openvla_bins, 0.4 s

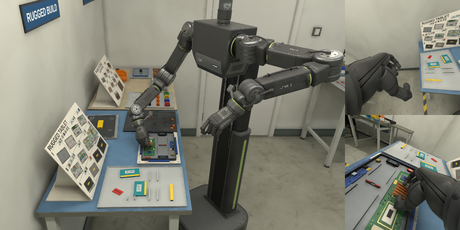R -127 163 1532, 36 82 45, 6 46 -89, 16, tips 14 19 91, 14 58 92, 6 37 57, -8 35 50, -18 34 45. L 137 63 1000, -20 72 66, 84 -22 49, 30, tips 13 -10 91, 13 -69 92, 5 -37 62, -8 -33 56, -18 -32 49. Base. Camera 875, 3 -89 -46

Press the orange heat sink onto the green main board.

127 133 131 128 128 128 41 128 128 128 128 128 128 128 128 128 128 128 128 128 128 128 128 128 128 128 128 128 95 128 128 128 128 128 128 128 128 128 128 128 128 128 128 128 128 128 128
